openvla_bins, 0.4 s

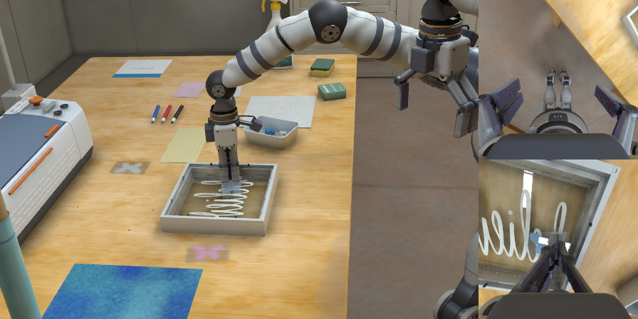R -22 37 1470, 8 87 48, -4 -48 87, 0. L 324 -65 1028, 7 87 49, -57 -36 74, 120. Camera 773, -8 -87 -48

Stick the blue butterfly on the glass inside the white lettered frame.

129 130 131 128 128 128 0 128 128 128 128 128 128 255
